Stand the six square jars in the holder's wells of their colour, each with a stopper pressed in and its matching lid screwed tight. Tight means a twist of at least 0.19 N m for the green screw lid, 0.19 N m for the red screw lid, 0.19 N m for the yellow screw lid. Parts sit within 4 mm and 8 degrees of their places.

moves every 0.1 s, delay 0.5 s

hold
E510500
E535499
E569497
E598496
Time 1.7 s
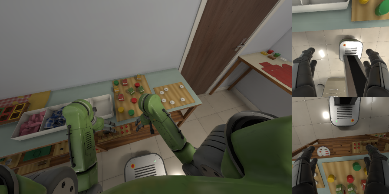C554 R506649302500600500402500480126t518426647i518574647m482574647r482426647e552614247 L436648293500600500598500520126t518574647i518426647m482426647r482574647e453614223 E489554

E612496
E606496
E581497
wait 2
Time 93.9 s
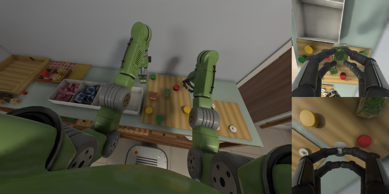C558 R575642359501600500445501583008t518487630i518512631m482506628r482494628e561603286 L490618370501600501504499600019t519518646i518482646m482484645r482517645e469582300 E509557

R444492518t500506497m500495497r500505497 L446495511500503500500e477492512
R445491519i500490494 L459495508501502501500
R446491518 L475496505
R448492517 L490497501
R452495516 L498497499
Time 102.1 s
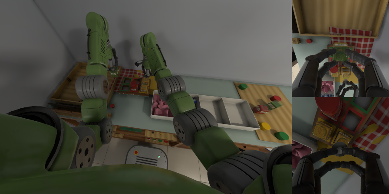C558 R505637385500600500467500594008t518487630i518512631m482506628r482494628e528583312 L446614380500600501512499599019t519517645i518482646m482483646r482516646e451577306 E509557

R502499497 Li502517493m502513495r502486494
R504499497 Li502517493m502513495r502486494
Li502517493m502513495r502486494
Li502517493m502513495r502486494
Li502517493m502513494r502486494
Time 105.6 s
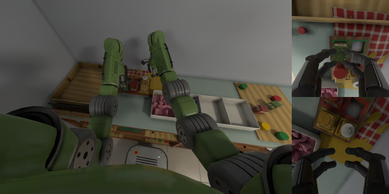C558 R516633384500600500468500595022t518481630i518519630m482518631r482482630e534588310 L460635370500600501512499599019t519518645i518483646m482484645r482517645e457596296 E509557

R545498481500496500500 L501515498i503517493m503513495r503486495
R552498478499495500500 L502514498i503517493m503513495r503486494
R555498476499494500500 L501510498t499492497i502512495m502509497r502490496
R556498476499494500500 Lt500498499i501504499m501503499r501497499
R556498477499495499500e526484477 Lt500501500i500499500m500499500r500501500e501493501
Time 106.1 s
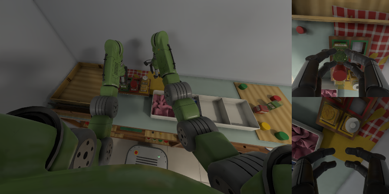C558 R525633380500600500465500594021t518481630i518519630m482518631r482482630e539592307 L460639370500600500511500599019t519518645i518483646m482484645r482516645e457599296 E509557

R557498477499495499500e525482478 L500498499t500501500i500499500m500499500r500501500
R556498476499494500500 L500496499t500502500i500498500m500498500r500502500
R556499477499494500500 L502488499t500502500i500498500m500498500r500502500
R556499477499494499500 L506478498500499500500t500507500i500493500m500492500r500508500
R556498477499495499500 L520468495500497500500t500508500i500491500m500491500r500509500
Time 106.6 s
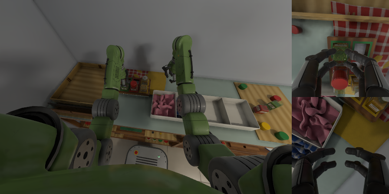C558 R553632369500600501456499590021t518481630i518519630m482518631r482482630e553593295 L460644370500600500511500599021t519519645i518481646m482483646r482518646e457602295 E509557

R556498477499495499500 L536466493500496500500t500506501i500493501
R556499476499494499500 L550477491500494500500m500496501r500504501
R556498477500494499500 L559491489499493500500i500499500
R555498477500495500500 L563498489499493500500
R554498478500495500500 L563501489500493500500t500501500
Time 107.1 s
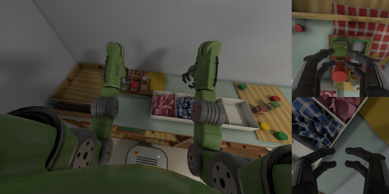C558 R583632357500600500447499585021t518481630i518519630m482518631r482482630e565592285 L464636370500600501509499600035t519526646i518475646m482476646r482525646e459597295 E509557

R554498477500494499500 L562502488500493499500
R554498477500494499500 L561501488500493499500
R554497477500495499500 L562501488500492499500
R553498477500495499500 L562501489500492499500
R551500478500495499500 L561501489500493499500
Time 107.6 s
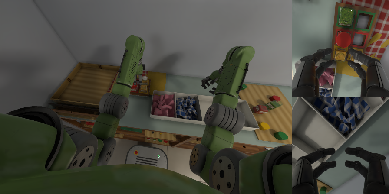C558 R613632345499600500438499579021t518481630i518519630m482518631r482482630e577590280 L495630365499600500497500600041t519528646i518471646m482471647r482529647e471594296 E509557

R546503481500495499500 L561501489501493499500
R531506487500497499500 L560502489501493499500
R516507492 L560502489501493498500
R505504496 L558503489501493498500
L552505490501493498500
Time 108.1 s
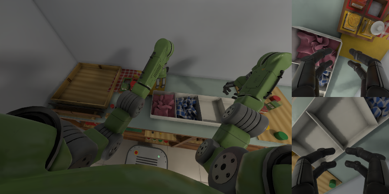C558 R643632333499600500430499572021t518481630i518519630m482518631r482482630e592586278 L530632359499600499483500599042t519529646i518471646m482472647r482529647e489595299 E509557

L537508493500495498500
L521509496500497498500
L507506498
R498498499500499500500
hold
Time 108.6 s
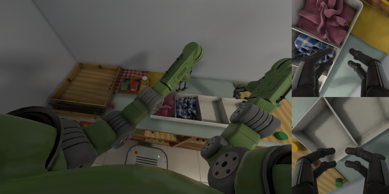C558 R653635329500600500428500570021t518481630i518519630m482518631r482482630e597587277 L562634353498600500470500595042t519529646i518471646m482472647r482529647e509592302 E509557

hold
hold
hold
R498499500 L497499499
R497499500 L496499500
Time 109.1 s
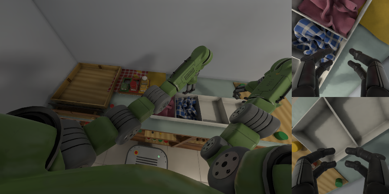C558 R652635329500600500428500569021t518481630i518519630m482518631r482482630e597587277 L568637353500600499467501594042t519529646i518471646m482472647r482529647e512591302 E509557

hold
hold
R498499499
hold
hold
B500497500
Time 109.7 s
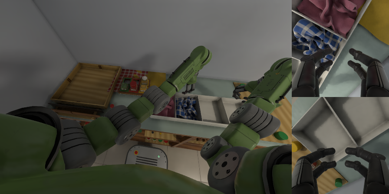C558 R652635330500600500428500569021t518481630i518519630m482518631r482482630e597587277 L567637353500600499467501595042t519529646i518471646m482472647r482529647e511592302 E509557

B500492500
B500487500
B500483500
B500479500
B500474500
B500469501
B500465501
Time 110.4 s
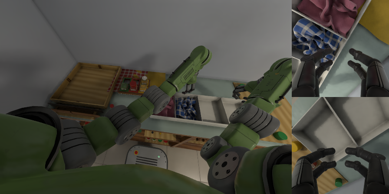C558 R653635330500600500428500569021t518481630i518519630m482518631r482482630e599587277 L568637353500600499467501595042t519529646i518471646m482472647r482529647e514591302 E509557

B500462500
B500459500
B500455500
B500452500
B500449500
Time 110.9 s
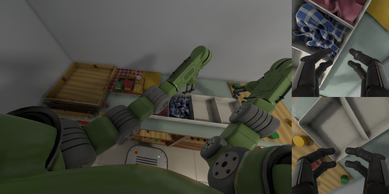C558 R652635330500600500428500569021t518481630i518519630m482518631r482482630e599587277 L568637353500600499467501595042t519529646i518471646m482472647r482529647e514591302 E509557

B500447501
B500445501
B500444500
B500442500
B500441501
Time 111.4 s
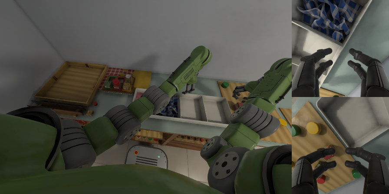C558 R652635330500600500428500569021t518481630i518519630m482518631r482482630e600587277 L568637353500600499467501595042t519529646i518471646m482472647r482529647e515591302 E509557

B500441501
B500441500
B500441500
R498498499 B500441500
B500442501
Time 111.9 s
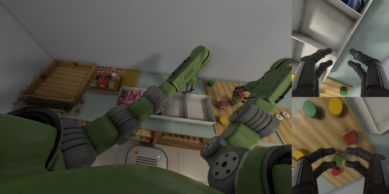C558 R652635330500600500428500569021t518481630i518519630m482518631r482482630e600587277 L567637353500600499467501595042t519529646i518471646m482472647r482529647e515591302 E509557

B500444501
B500446500
B500448500
B500450501
B500453501
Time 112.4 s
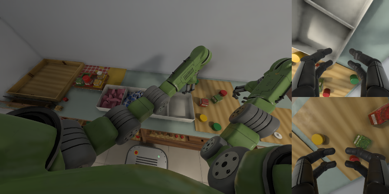C558 R652635330500600500428500569021t518481630i518519630m482518631r482482630e600587277 L567637353500600499467501595042t519529646i518471646m482472647r482529647e514592302 E509557

B500456500
B500459500
B500463500
B500467500
B500471500
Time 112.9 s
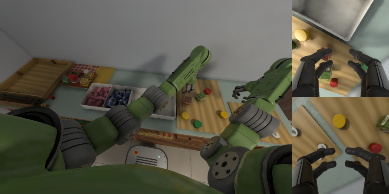C558 R652635330500600500428500569021t518481630i518519630m482518631r482482630e599587277 L567637353500600499467501595042t519529646i518471646m482472647r482529647e513592302 E509557

B500476500
B500480500
B500484500
B500489500
B500494500
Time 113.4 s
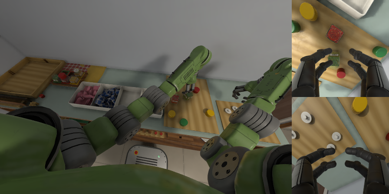C558 R652635330500600500428500569021t518481630i518519630m482518631r482482630e597587277 L567637353500600499467501595042t519529646i518471646m482472647r482529647e512592302 E509557

hold
hold
hold
L498499498
hold
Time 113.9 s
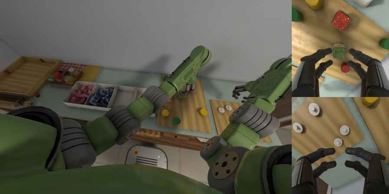C558 R651635330500600500428500569021t518481630i518519630m482518631r482482630e596587277 L567637353500600499467501595042t519529646i518471646m482472647r482529647e511592302 E509557

hold
hold
hold
hold
R501507500 L503498499
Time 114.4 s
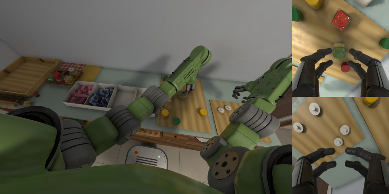C558 R652635330500600500428500569021t518481630i518519630m482518631r482482630e597587277 L567637353500600499467501595042t519529646i518471646m482472647r482529647e512592302 E509557

R505517500 L507498499
R506532500 L507502499
R505542500 L504507499
R502537500 L500505499
R500524500501500499500 L498501499501500499500
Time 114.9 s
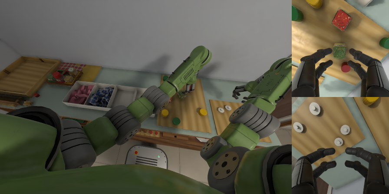C558 R652635330500600500428500569021t518481630i518519630m482518631r482482630e597588278 L567637353500600499467501595042t519529646i518471646m482472647r482529647e512591302 E509557

R498511499
hold
hold
hold
R501501499 L499505498
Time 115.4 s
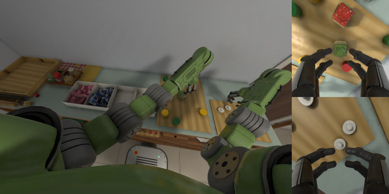C558 R655653330499600499428500569021t518481630i518519630m482518631r482482630e598597278 L570639353500600499467501595042t519529646i518471646m482472647r482529647e513590302 E509557

R502504500 L499511498
R501506500 L498515498
R500507499 L498515499500500500500t500498500i500502500m500503500r500497500
R499510499 L498511499t500492500i500508500m500509500r500491500
R499514499t500503500i500498500m500497500r500502500 L498506499t500488500i500512500m500512500r500487500
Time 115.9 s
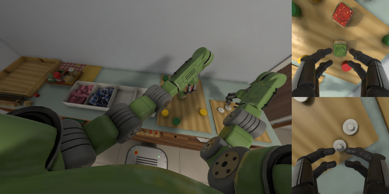C558 R655655330500600500428500569021t518481630i518519630m482518631r482482630e598598278 L571639353501600500467500595042t519529646i518471646m482472647r482529647e513590302 E509557

R498511499t500505500i500496500m500495500r500505500 L498503498t500488500i500512500m500513500r500487500
R499507498i500496500m500495500 Lt500495500i500507500m500506500r500494500
R499503499t500504500i500496500m500495500r500505500 Li500503499m500504498r500496498
Ri500496500m500495500r500505500 L498498499t500493497i500510496m500511495r500489495
Rt500500501i500496500 L498491499t500488495i500517493m500517492r500482492
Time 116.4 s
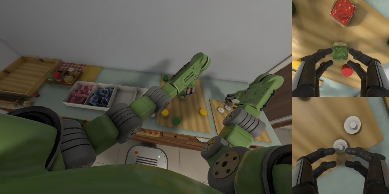C558 R656660331500600500428500569021t518482630i518519630m482518631r482482630e599600278 L571646353500600500467500594033t519524646i518475646m482476647r482524647e513593302 E509557

R498497499t500500499i500496498m500497498r500503498 L496480500t500490496i500514495m500514495r500485494
R495490499t500504496i500492495m500493495r500506495 L486466503500497500500t499490496i500515494m500515494r500484494
R489482501t500507494i500489493m500490493r500509493 L474458507500494500500i500514495m500514495r500486495
R473477506500502499500t500507496i500491495m500492495r500507496 L459464512500491500500t499489496i500516494m500516494r500484494
R455477510500503500500t500508497i500489495m500493497r500507497 L446477516500488500500t500488495i500518493m500518493r500482493
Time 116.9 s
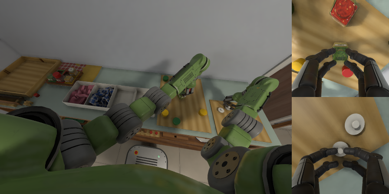C558 R656663331500600500428500569011t518487631i518514631m482511631r482489630e599602278 L571646353500600500467500595021t519518647i518481647m482483646r482517647e513592302 E509557

R444482514500504500500 L440486518500486500500t500487495i500519492r500481492
R440488516499504500500i500488495m500493497 L440488519499486501500
R439491515499504501500r500507497 L441489519499486501500t499488495
R439491515500504501500 L442490519500486501500
R439491515500504501500 L442490519500486501500
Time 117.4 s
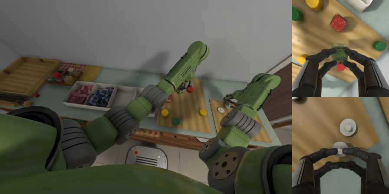C558 R648656333501600501429500571009t518488629i518512629m482506627r482494626e591602277 L558630358501600500458500591020t519518646i518482646m482484646r482516646e504593305 E509557

R439491515499504501500 L441489519500486501500
R438491516499504501500 L441489519500486501500
R438491516500504501500 L441490519499487501500
R439491516500504501500t500507496i500489494r500506497 L441490519499487501500
R439491515500504501500m500494496 L442489519500486500500
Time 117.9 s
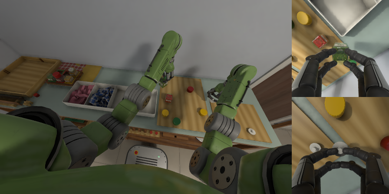C558 R617650341501600501435500576008t518488630i518512630m482506628r482494628e576605276 L527625368501600501436500577019t519517646i518482646m482484646r482516646e487591307 E509557

R439491515500504501500 L443490519501486500500
R440491515500504501500 L443490518501486501500
R440491515500504501500 L442489518500486501500
R440491515500504501500 L443489518500487500500
R440490515501504501500 L443489519501487500500
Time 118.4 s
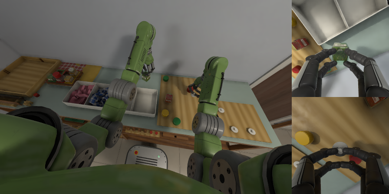C558 R584645350501600500441501580008t518488630i518512630m482506628r482494628e563605279 L496620379500600500418500558019t519517646i518482646m482484646r482516646e472585311 E509557

R440490515501503501500 L443490519501486501500
R441490515500504501500 L444491517501487501500
R441490515500504501500 L449494515501488501500
R441490515501504501500 L464500511501491501500
R442491514501504501500e484498513 L480505506501495500500e490485502
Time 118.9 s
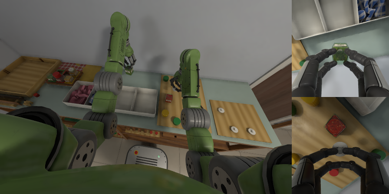C558 R552641359501600500447501585008t518488630i518512630m482506628r482494628e550603287 L465615390501600500406501535019t519517646i518482646m482484646r482516646e458580319 E509557

R444492514501503501500 L493504501501498500500
R448494513501503500500
R462500509 L502498498501500501500
R479506505502502501500 L501498498
R493505501
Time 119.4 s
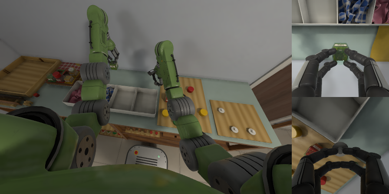C558 R519636368501600499454501589008t518488630i518512630m482506628r482494628e535598298 L440614399500600500401500514018t519517646i518482646m482484646r482516646e447574325 E509557

R500501499501500501500
hold
hold
L501498498
L501498498
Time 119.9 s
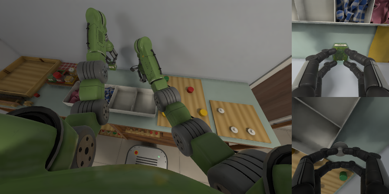C558 R498637373501600499458501591008t518488630i518512630m482506628r482494628e525595304 L438616399500600501401500513018t519517646i518482646m482484646r482516646e447574324 E509557

R502499498 L502498497
R503499498 L504498497
hold
L502497497
hold
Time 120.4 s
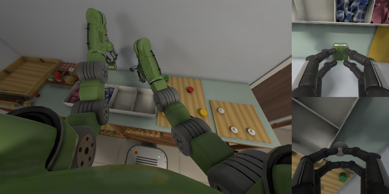C558 R498637374500600500458500591008t518488630i518512630m482506628r482494628e525595304 L438616399500600501401500513018t519517646i518482646m482484646r482516646e447574325 E509557

hold
hold
R502499497 B500503500
B500508500
Rt500506497m500494497 B499514500
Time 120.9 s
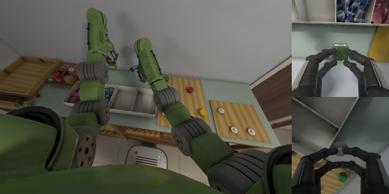C558 R498637374500600500458500591008t518488630i518512630m482506628r482494628e525595304 L439616399500600501401500513018t519517646i518482646m482484646r482516646e447574324 E509557

B499519500
B499525500
B498530500
B498535500
B498539500
B498543500
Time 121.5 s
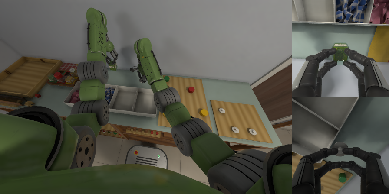C558 R498638374500600500458500591008t518488630i518512630m482506628r482494628e523596304 L438615399500600501401499513018t519517646i518482646m482484646r482516646e445574324 E509557

B497547501
B497551501
B497554500
B497557500
B497559500
